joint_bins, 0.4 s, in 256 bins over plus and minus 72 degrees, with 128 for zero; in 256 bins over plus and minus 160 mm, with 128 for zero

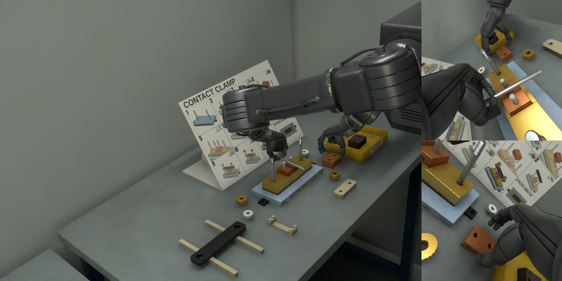R joints 61 49 -116 117 2 -65 106, 409 -176 40, 3 0 -100, 100 -2 3, 55, tips 13 6 105, 20 73 106, 6 73 105, -9 34 56, -18 33 50. L joints 72 17 -109 66 127 -44 -62, 487 -8 76, -18 0 -98, 1 100 0, 0, tips 14 -31 91, 16 -44 93, 6 -37 53, -9 -36 47, -18 -35 43. Torso joints 873. Base. Camera -260 971 832, 64 -60 -48, -72 -68 -11

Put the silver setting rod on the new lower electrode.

128 128 128 128 128 128 128 176 128 128 128 128 128 128 128 128 128 128 128 128 128 128 128 128 128 128 127 128 128 128 0 126 137 136 125 120 136 128 127 127 128 128 128 128 127 127 128 128 128 128
